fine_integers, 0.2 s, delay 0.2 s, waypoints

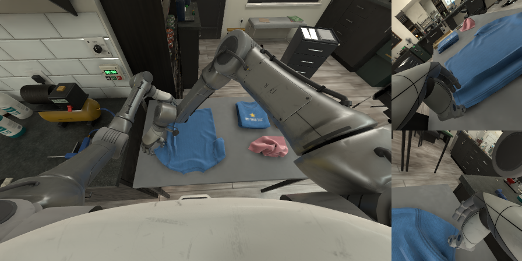R 424 186 47, 1 -2 -100, -53 85 -3, 39, tips 14 23 134, 25 78 135, 6 78 136, -12 79 131. L 693 139 47, 0 -7 -100, 0 100 -7, 39, tips 14 -23 134, 25 -78 135, 6 -78 135, -11 -78 131. Base. Camera 127 -2 680, 54 -3 -84, -5 -100 0
42366,18636,4692,-8665,30154,-411,3944,1398,2275,13428,2512,7831,13540,649,7848,13551,-1160,7877,13129,69349,13865,4696,-10,-31362,1144,3891,1405,-2290,13381,2488,-7802,13513,636,-7800,13533,-1113,-7836,13135,0,0,0

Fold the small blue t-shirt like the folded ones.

42167,18918,2339,-8592,30138,-495,4010,1416,2367,13402,2514,7834,13542,590,7885,13547,-1158,7881,13126,69278,13943,2399,242,-31368,1109,3983,1360,-2253,13397,2528,-7824,13477,632,-7815,13485,-1112,-7849,13138,-51,-5,-2
